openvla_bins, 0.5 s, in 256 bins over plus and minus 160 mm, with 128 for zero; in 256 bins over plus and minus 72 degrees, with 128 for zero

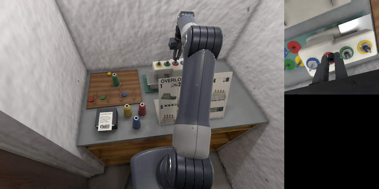R 206 -225 845, -1 59 81, -100 5 -4, 14. Base. Head -7 54. Camera 818, 0 -59 -81

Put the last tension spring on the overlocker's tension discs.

180 109 153 128 128 128 1 128 128 128 128 128
